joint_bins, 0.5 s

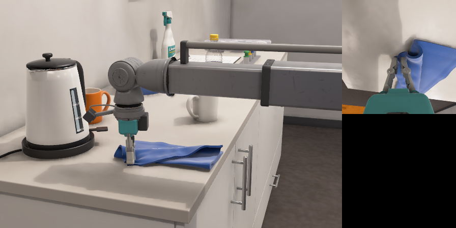R joints 45 191 173 2 -91 -15, 652 -585 15, 1 3 -100, -49 -87 -3, 5. Torso joints 588. Camera 962 282 396, -41 -86 -29, -90 43 -1

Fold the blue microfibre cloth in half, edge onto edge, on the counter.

147 138 138 199 101 115 22 128
